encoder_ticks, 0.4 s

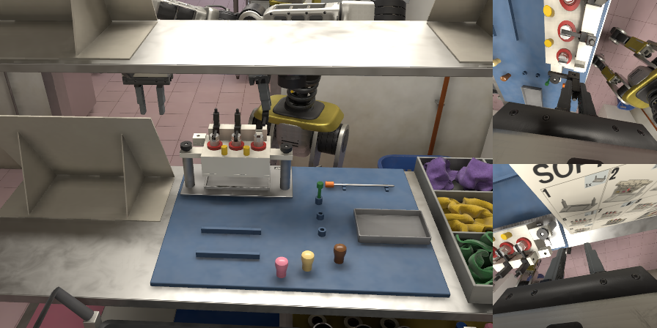R joints 119 37 -109 83 -67 92 23, 493 -206 1111, 0 0 -100, 34 -94 0, 36. L joints 121 18 -100 99 -61 95 5, 369 47 1116, -3 15 -99, -95 -30 -2, 13. Torso joints 431. Base. Camera 1380 448 1637, -77 -35 -54, -40 91 -2
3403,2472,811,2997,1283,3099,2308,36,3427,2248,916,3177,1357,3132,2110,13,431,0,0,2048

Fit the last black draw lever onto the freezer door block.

3403,2473,811,2997,1283,3099,2308,36,3418,2208,895,3175,1357,3093,2156,0,430,0,0,2048
